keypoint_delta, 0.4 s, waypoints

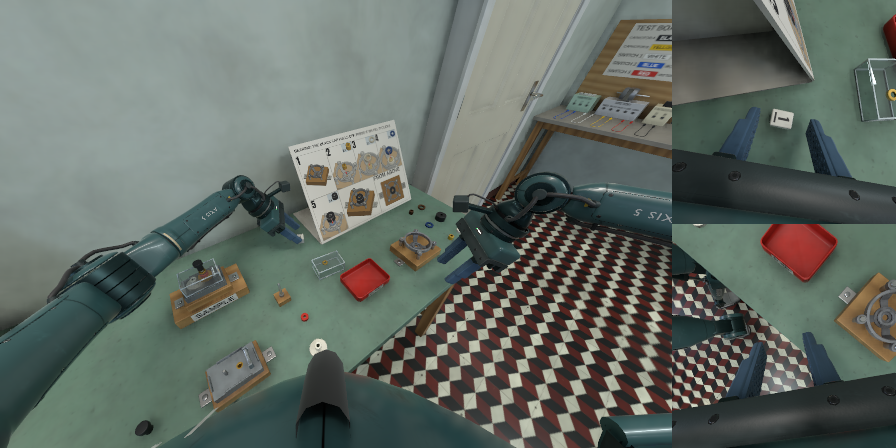R 238 383 297, -40 92 1, 4 1 100, 42. L -122 471 501, 57 81 13, 22 0 -98, 52. Base. Camera 510, 0 66 75, 100 0 0

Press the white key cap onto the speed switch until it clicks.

R500500500 L508522502493498538510498462 B500500500
